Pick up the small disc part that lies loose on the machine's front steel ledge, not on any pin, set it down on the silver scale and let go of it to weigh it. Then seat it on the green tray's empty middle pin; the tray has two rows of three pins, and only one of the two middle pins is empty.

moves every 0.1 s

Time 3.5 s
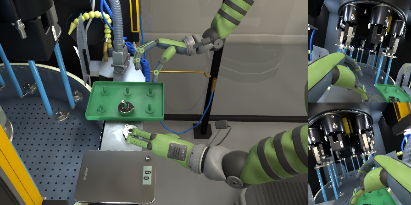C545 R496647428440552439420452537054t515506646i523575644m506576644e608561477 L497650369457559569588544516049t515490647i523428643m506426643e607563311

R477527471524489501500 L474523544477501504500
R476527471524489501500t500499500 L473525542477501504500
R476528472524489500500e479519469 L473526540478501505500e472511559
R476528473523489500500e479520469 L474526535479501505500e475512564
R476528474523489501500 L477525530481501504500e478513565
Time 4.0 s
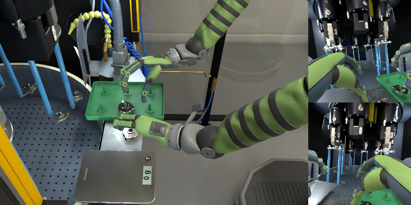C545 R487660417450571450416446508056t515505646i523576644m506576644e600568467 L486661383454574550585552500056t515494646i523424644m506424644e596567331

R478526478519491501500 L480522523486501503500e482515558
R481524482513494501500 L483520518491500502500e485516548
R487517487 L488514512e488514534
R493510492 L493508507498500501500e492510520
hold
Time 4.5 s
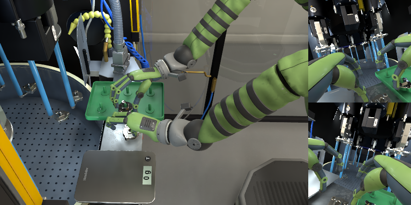C545 R480668412453577457416445494056t515505646i523576644m506576644e594575459 L480668389453577542584554494056t515494646i523424644m506424644e592571349

hold
R501499500500500500500
hold
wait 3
R502497500 L502498500
hold
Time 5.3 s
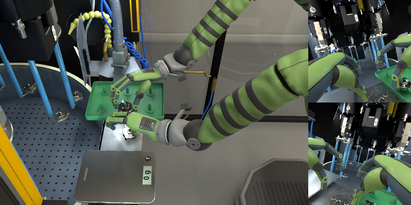C545 R480668412453577457416445494056t515505646i523576644m506576644e593575459 L480668389453577542584554494056t515494646i523424644m506424644e592572349

hold
hold
hold
R495507499 L496506501e494508509
R490515497 L491513503e490515516
R488523496 L489521504e486521518
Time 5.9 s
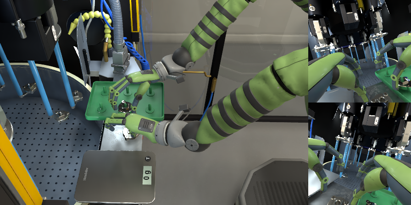C545 R478671412453577457416446494056t515505646i523576644m506576644e592577459 L479671389453577542584554494056t515494646i523424644m506424644e591573351

R490525496 L490524504
R494522497 L495523502
R498519498 L498519502
R500513497 L500512505
R501507494 L501506508
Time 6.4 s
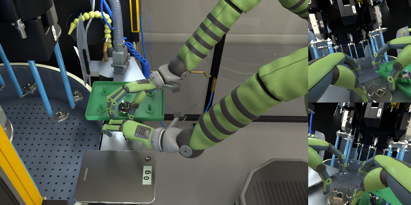C545 R476678410453577457416446494056t515505646i523576644m506576644e588584457 L477678390453577542584554494056t515494646i523424644m506424644e586580356

R501502491 L500501511
R502499489 L500499512
R502498491 L501498509
R501496493 L501496507
R501492494t504501500 L501492505
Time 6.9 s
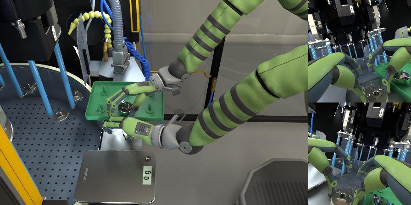C545 R476679408453577458416446494057t511504645i523576644m506576644e588584455 L477678393453578542584554494056t512495645i523424644m506424644e587580358

R501488495 L501488505501499500500t505500500
R502487496t506502501 L501488504
Lt506500500
Rt507501501 Lt507500500
Rt508502501 Lt508499500
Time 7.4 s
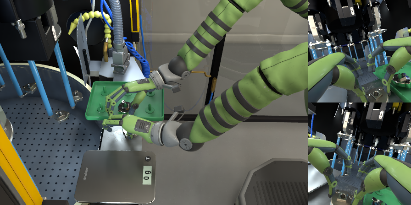C545 R476676408453577458416446493058t511503645i523576644m506576644e589582456 L477676393453578542584554494057t512495645i523424644m506424644e588578358

Rt509503501 L501497504
R502497495499500500500t509503501 Lt508499500
Rt509504501 Lt509500500
Rt509504501 L501497505
R500492491t510504501 L500492501
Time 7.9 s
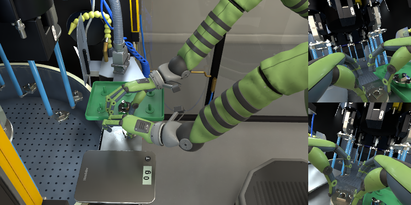C545 R476676408453578458416446493056t513505645i523576644m506576644e589582456 L476676393453578541584554494056t513495646i523424644m506424644e588578358

R499484485 L499484496t509500500
R497478473t510503501 L496479484
R494476460 L493477472e502493474
R491481448t510503501 L490481460t509500500e499498466
R489488438 L488487451
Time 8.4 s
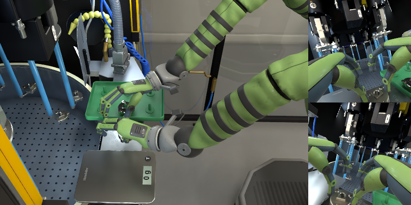C545 R473670398453578458416446493056t514505646i523576644m506576644e590581451 L474669382453578541584554494056t514495646i523424644m506424644e589575351

R488493434 L487493447
R488495433t510503501 L487496446t509500500
R489497436 L487498449
R491500441 L489501454
R493505451 L491505464t510499500
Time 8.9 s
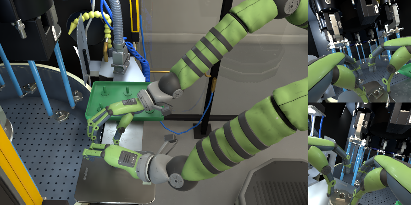C545 R467670376453578458416446492056t515505646i523576644m506576644e588589436 L468669360453578541584554494057t515496645i523424644m506424644e587578337

R495509461 L493510474
R498512472 L495513485
R500511482 L497512495
R501508489 L499509501
R501503494 L500504503t509498500
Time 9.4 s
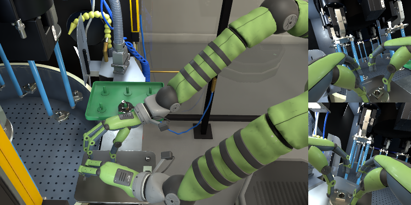C545 R465674369453578458416446492056t515505646i523576644m506576644e587597429 L466674353453578541584554494057t515496645i523424644m506424644e584583332

R502500498 L500500501t509498501
R502499502 L500499499
R501499505e500501500 L499499496t507498500
R501498509t508503500 L500498494
R501495509t505502500 L501496493t503497500
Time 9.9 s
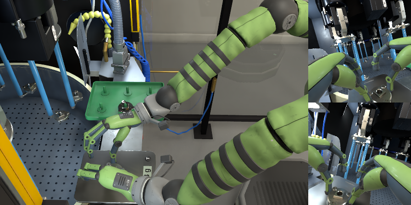C545 R465675371453577458416446493054t522507646i523576644m506576644e587597429 L465674351453578542584554494055t521494646i523424644m506424644e584584331

R501493509t502502500 L501494493t501499500
R501493509t501500500 L501493494t499500500
R500493509t494498500 L501493494t495502500
R500493508t492497500 L501493494t494502499
R501493506 L502493495
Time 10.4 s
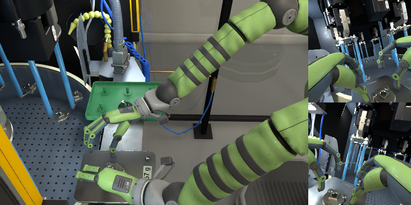C545 R465672374453577457416445494055t517506646i523576644m506576644e587595431 L465672348453577542584554495055t517494646i523424644m506424644e584583330

R501494505 L502494496t497501500
R501495504 L502495497
R501496504 L501496498
R501497503 L501497499
hold
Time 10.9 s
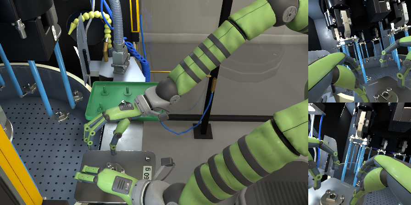C545 R465671375453577457416446494056t515505646i523576644m506576644e587593433 L465671347452577542584554495056t515495646i523424644m506424644e585582329

L501498500
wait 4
L501498502
hold
hold
hold
R501502496500499500500 L502503505
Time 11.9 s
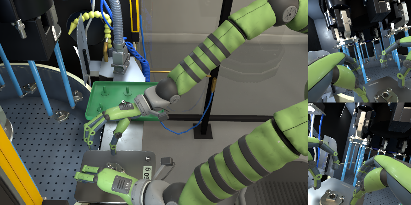C545 R465671375453577457416446494056t515505646i523576644m506576644e587593433 L465671347452577542584554495056t515495646i523424644m506424644e585582329

R501506492500498500500 L503508509500499501500
R501509489500497500500 L503511511500498501500
R502509489500497500500 L503510511499497500500
R502507489 L502506511
R502503489 L501502512
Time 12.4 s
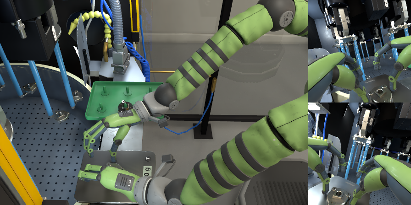C545 R465674371455577456416446491056t515505646i523576644m506576644e586597432 L466674350451577541584554497056t515495646i523424644m506424644e584583332

R502500488 L501500513
R502499488 L500499513
R502498491 L500498510
R502496494t501500500 L500496508t502500500
R502492496t503501500 L501492506t504499500
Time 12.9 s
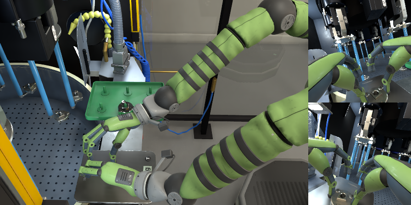C545 R465674368455578456416446490057t511504645i523576644m506576644e586598430 L466674353451578540584554497057t511496645i523424644m506424644e584583334

R502488497t505501500 L501487506501500501500t506499500
R502488497t506502500 L501487505e503496497
Rt507502501 Lt507499500
Rt508502500 Lt508499500
hold
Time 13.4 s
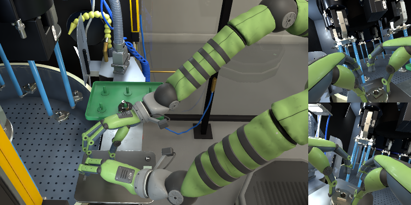C545 R465672368455578457417446490055t512506645i523576644m506576644e587596430 L466672353451578540584555497056t512495645i523424644m506424644e585581333

Rt508501500 Lt508499500
Rt509500500 Lt508500500
Rt509499500 Lt509500500
R503494500t509499500 L500495511
R503489509t509498500 L501490520t509500500
R504483521t509499500 L502484534
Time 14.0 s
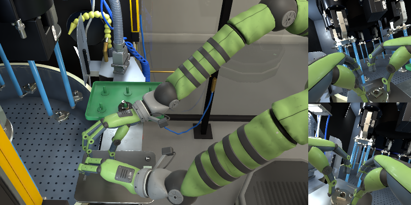C545 R465672369455578457417446490055t513506646i523576644m506576644e587595431 L466671353451578540584555497056t514495646i523424644m506424644e586580333

R504478535t510499500 L502479548t509500500
R505478547 L503479559
R505482556 L503482568
R506487561 L504488574t509499500
R506492563t509501500e501485550 L504492577
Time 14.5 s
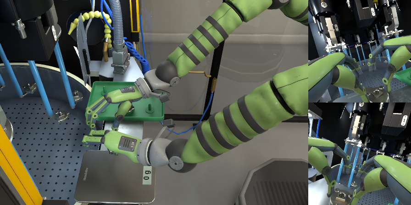C545 R466665386454578457417446490057t514504645i523576644m506576644e587586447 L467665370451578540584555496057t514495645i523424644m506424644e588576344

R506495564 L504495578501500500500t509499500
R506497565t509502500 L505497579e503505557
R506497565 L505498578e505508565
R506497565 L505498579e508511570
R506497565 L504497578502500501500t509498500e513516579
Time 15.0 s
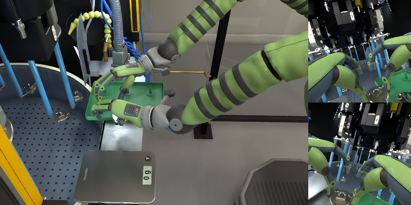C545 R468664416454578457417446490055t515506646i523576644m506576644e589582468 L470665400452578540584554496057t515496645i523424644m506424644e591576365

R506497564498501500500t509500500 L504497578e519525592
R506497563 L505497577e525533598
R506498560 L505496574e529539594
R505500554 L504496569e528542581
R504502545t509499500 L504498560e525542566
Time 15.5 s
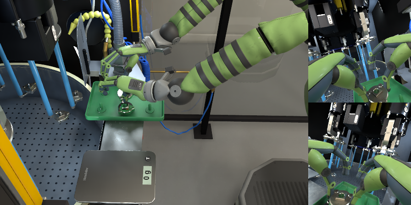C545 R471664442454578457417445491055t515506646i523576644m506576644e593582486 L472666426452578540584554496056t515495646i523424644m506424644e600587397

R504505535 L503502550e520540552
R503507524 L503505540e515537540
R503507514 L503505529e511530529
R502504505 L503503520e507521519
Le504513511
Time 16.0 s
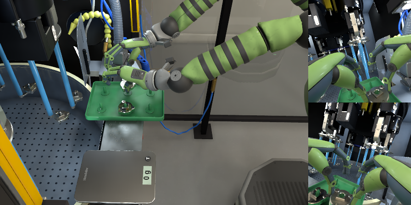C545 R472667454454578457417445490057t515504645i523576644m506576644e595584494 L473668438452578540584554496056t515495646i523424644m506424644e606599411

Rt509502500
hold
hold
hold
R500499492t509501500 L500497507t509500500
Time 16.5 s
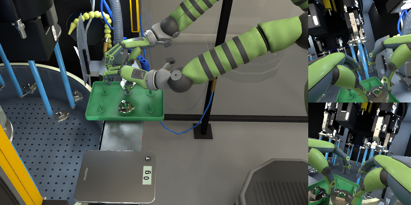C545 R472668455454578457417445490056t515505646i523576644m506576644e595584494 L473668439451578540584555496056t515495646i523424644m506424644e607600413

R499501493 L499498508
R499505493 L499502508e499512505
R500510493 L500508508e501520510
R501513492 L501511507e502525513
R501513492 L501512507e503529515
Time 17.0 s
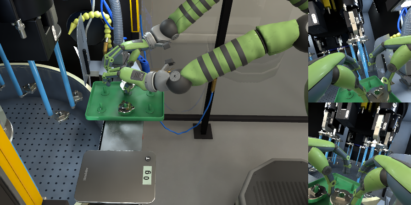C545 R471671456454578457417446490056t515505646i523576644m506576644e593586494 L472671440451578540584555496057t515496645i523424644m506424644e607604414

R501512493 L502512506502500500500t509498500e504530515
R501512493 L502512506e505534516
R501512494 L502510505t509498501e505532514
R501510495 L502509505e505529512
R501506497 L502506504e503524509
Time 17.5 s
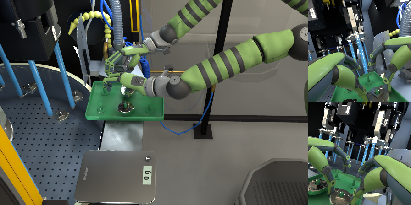C545 R471676456454578457417446490056t516505646i523576644m506576644e592589494 L472676440452578540584554495058t516497645i523424644m506424644e609614419

R501502498 L502503502e502517506
R501500500 L501501499t507496501e500512503
R501500501t506500500 L501501496t506495501e501509502
R500499502 L501501494
R500499501t503499500 L502500493t503496501
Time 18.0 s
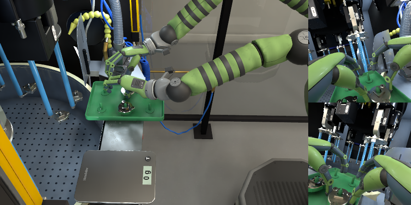C545 R471677457454577456417445491055t520506646i523576644m506576644e591590495 L472677438452578541584554496056t520495646i523424644m506424644e609619421

Rt501499500
Rt499499500 L501499496t499498500
Rt498500500 Lt498499500
Rt497500500 Lt496501499
Rt497500500 Lt496502499
